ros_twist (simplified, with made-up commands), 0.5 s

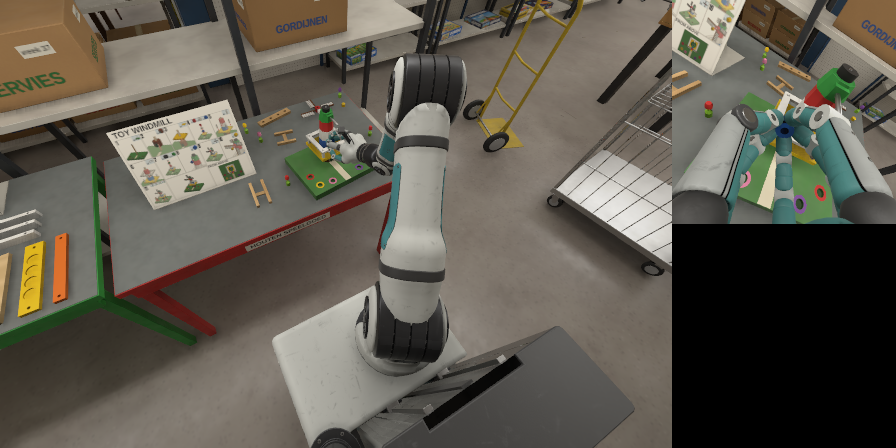R 707 -198 226, 92 25 -31, 9 -89 -46, 15, tips 0 -15 147, 15 -5 147, 10 13 147, -9 12 147, -14 -5 147. Base. Camera 5 153 888, 49 -25 -83, -46 -89 0

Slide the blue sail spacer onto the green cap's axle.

twist: {linear: {x: 0.003, y: -0.101, z: 0.024}, angular: {x: -0.15, y: -0.60, z: -0.20}}
gripper: {position: 0.000}
thumb: {thumb_x: 0.000, thumb_y: 0.005, thumb_z: -0.003}
index: {index_x: -0.008, index_y: 0.002, index_z: -0.006}
middle: {middle_x: -0.003, middle_y: -0.004, middle_z: -0.004}
ring: {ring_x: 0.003, ring_y: -0.005, ring_z: -0.002}
little: {little_x: 0.006, little_y: 0.003, little_z: -0.007}
cmd_vel: {linear: {x: 0.000, y: 0.000}, angular: {z: 0.000}}
